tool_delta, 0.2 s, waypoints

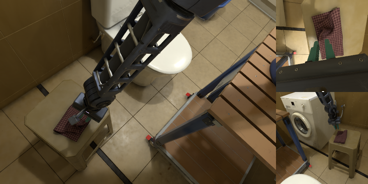R -68 724 190, -24 96 -11, -88 -17 45, 17. Camera 1330, 18 90 39, 98 -20 0

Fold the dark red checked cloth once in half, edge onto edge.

R506501506500498511505
